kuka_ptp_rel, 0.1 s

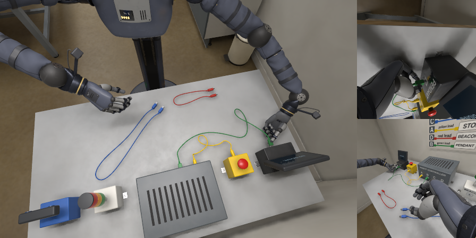R joints -64 130 47 124 138 -12 6, 404 -45 233, -39 57 -72, 82 57 0, 26, tips 15 26 124, 21 67 125, 4 68 125, -12 68 122, -28 70 109. L joints 24 60 -27 41 125 -62 86, 552 571 46, 79 -61 -5, 3 -3 100, 3, tips 15 -34 124, 16 -58 125, 7 -45 66, -10 -41 59, -21 -41 53. Torso joints 782. Base. Camera 751 124 826, -38 4 -92, 5 100 2

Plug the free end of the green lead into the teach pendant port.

R: GRIP(25.6)
L: PTP_REL {A1 0.14, A2 -0.15, A3 -0.06, A4 -0.11, A5 -0.12, A6 0.05, A7 0.00}
L: GRIP(0.3)
L: SET_thumb({thumb_x 0.1, thumb_y -2.8, thumb_z -0.9})
L: SET_index({index_x 0.0, index_y 1.0, index_z -1.0})
